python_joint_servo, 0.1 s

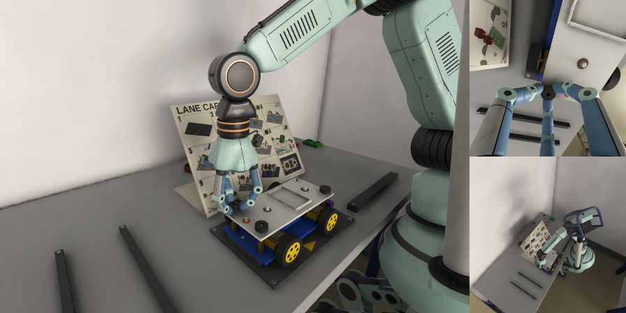R joints -62 20 100 -12 56 -96, 221 426 93, 0 0 -100, -96 27 0, 19, tips 0 -17 146, 16 9 146, -15 9 146. Torso joints 165. Base. Camera -94 687 360, 71 -60 -37, -64 -77 0
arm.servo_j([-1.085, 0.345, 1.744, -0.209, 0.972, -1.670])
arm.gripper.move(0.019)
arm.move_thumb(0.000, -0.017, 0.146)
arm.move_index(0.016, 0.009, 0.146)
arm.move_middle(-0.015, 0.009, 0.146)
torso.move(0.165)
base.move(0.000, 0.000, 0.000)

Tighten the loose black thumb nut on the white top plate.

arm.servo_j([-1.084, 0.342, 1.749, -0.209, 0.970, -1.158])
arm.gripper.move(0.004)
arm.move_thumb(0.000, -0.005, 0.140)
arm.move_index(0.003, 0.002, 0.139)
arm.move_middle(0.000, -0.001, 0.137)
